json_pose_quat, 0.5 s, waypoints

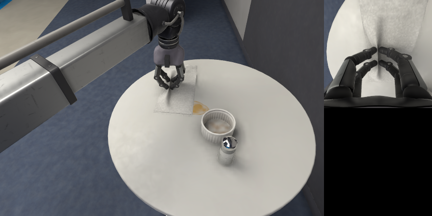R 600 689 21, -4 1 -100, 99 -13 -4, 2, tips 18 -9 146, 18 9 145, -18 9 146, -18 -9 146. Camera 629 147 492, -9 67 -74, 99 2 -10
{"arm": {"position": [0.600, 0.689, 0.021], "rotation": [0.016, -0.751, -0.660, 0.014], "gripper": 0.002, "thumb": [0.018, -0.009, 0.146], "index": [0.018, 0.009, 0.145], "middle": [-0.018, 0.009, 0.146], "ring": [-0.018, -0.009, 0.146]}}

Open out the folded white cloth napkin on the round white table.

{"arm": {"position": [0.600, 0.689, 0.026], "gripper": 0.010, "thumb": [0.018, -0.013, 0.147], "index": [0.018, 0.013, 0.147], "middle": [-0.018, 0.013, 0.147], "ring": [-0.018, -0.013, 0.147]}}
